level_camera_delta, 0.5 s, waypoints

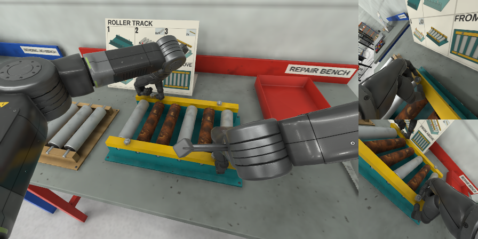R 85 389 237, -1 100 0, 2 0 100, 14, tips 17 26 106, 17 67 107, 7 44 73, -10 41 64, -21 38 58. L -114 388 506, 0 100 0, 85 0 -53, 15, tips 17 -26 106, 17 -68 108, 6 -43 73, -10 -40 65, -21 -39 58. Base. Camera 456, -2 71 70, 100 3 0

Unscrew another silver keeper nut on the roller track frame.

R497500499500609499499t500500500i500500500m500500501r500500501l500500500 L496501502500608500501t500500500i500500500m500500500r500500501l501500501 B500500500
